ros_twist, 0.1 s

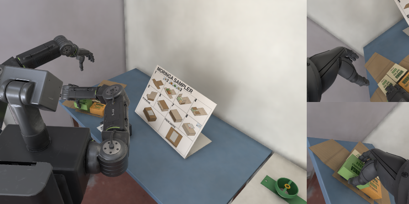R 633 65 855, 17 1 -98, 96 -24 17, 54, tips 13 7 105, 17 73 106, 4 73 105, -10 73 102, -23 73 91. L 690 24 1069, 19 -3 -98, -86 49 -18, 70, tips 13 2 105, 17 -80 106, 4 -81 106, -10 -81 102, -23 -82 89. Base. Camera -419 -328 1709, 79 0 -62, 2 -100 4

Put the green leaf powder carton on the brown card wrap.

right_twist: {linear: {x: 0.002, y: -0.003, z: -0.076}, angular: {x: 0.00, y: 0.00, z: 0.00}}
right_gripper: {position: 0.039}
right_thumb: {thumb_x: 0.000, thumb_y: 0.000, thumb_z: 0.000}
right_index: {index_x: 0.000, index_y: 0.000, index_z: 0.000}
right_middle: {middle_x: 0.000, middle_y: 0.000, middle_z: 0.000}
right_ring: {ring_x: 0.000, ring_y: 0.000, ring_z: 0.000}
right_little: {little_x: 0.000, little_y: 0.000, little_z: 0.000}
left_twist: {linear: {x: 0.000, y: 0.000, z: 0.000}, angular: {x: 0.00, y: 0.00, z: 0.00}}
left_gripper: {position: 0.070}
left_thumb: {thumb_x: 0.000, thumb_y: 0.000, thumb_z: 0.000}
left_index: {index_x: 0.000, index_y: 0.000, index_z: 0.000}
left_middle: {middle_x: 0.000, middle_y: 0.000, middle_z: 0.000}
left_ring: {ring_x: 0.000, ring_y: 0.000, ring_z: 0.000}
left_little: {little_x: 0.000, little_y: 0.000, little_z: 0.000}
cmd_vel: {linear: {x: 0.000, y: 0.000}, angular: {z: 0.00}}
